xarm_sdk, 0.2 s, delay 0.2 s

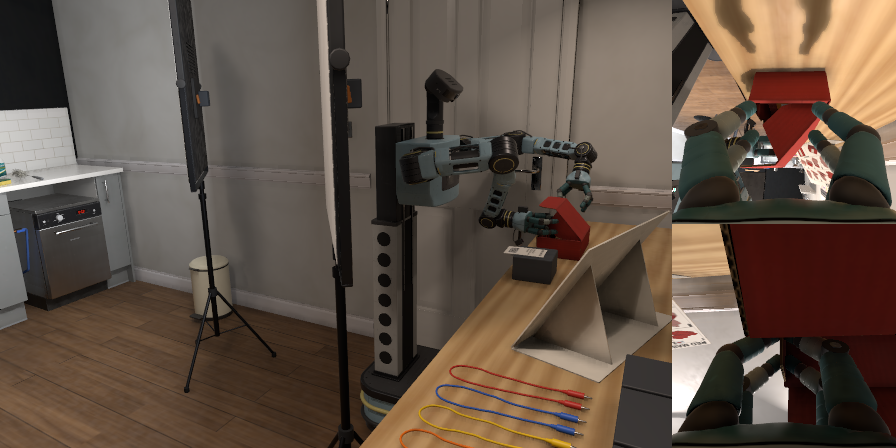R 482 -18 928, 99 -10 -4, 10 99 5, 0, tips 18 -8 130, 19 4 130, -19 6 128, -19 -7 130. L 506 230 948, -9 -58 -81, 99 -11 -4, 57, tips 18 37 131, 19 -36 131, -19 -37 131, -19 37 131. Base. Camera 710 -1805 1392, -50 83 -25, 86 51 -4
right.set_servo_cartesian([482.0, -17.8, 928.2, 126.6, 86.4, 121.0])
right.set_gripper_position(0)
right.move_thumb(17.8, -7.7, 129.7)
right.move_index(18.6, 4.3, 129.7)
right.move_middle(-18.6, 5.8, 128.4)
right.move_ring(-18.6, -6.6, 129.6)
left.set_servo_cartesian([506.1, 230.3, 948.3, -177.4, 35.9, 85.5])
left.set_gripper_position(433)
left.move_thumb(18.3, 36.7, 131.3)
left.move_index(18.6, -36.4, 131.2)
left.move_middle(-18.6, -37.1, 131.3)
left.move_ring(-18.6, 37.0, 131.4)
base.move(0.0, 0.0, 0.0)

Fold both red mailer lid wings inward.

right.set_servo_cartesian([482.2, -18.0, 928.6, 122.9, 86.5, 117.3])
right.move_thumb(18.2, 16.9, 114.6)
right.move_index(19.6, -30.7, 101.7)
right.move_middle(-17.6, -26.2, 103.4)
right.move_ring(-17.6, 24.4, 106.6)
left.set_servo_cartesian([564.2, 214.1, 968.6, -178.4, 21.8, 86.5])
left.set_gripper_position(435)
left.move_thumb(18.3, 36.9, 130.5)
left.move_index(18.6, -36.7, 131.2)
left.move_ring(-18.6, 36.8, 131.4)
base.move(0.2, 0.1, 0.0)
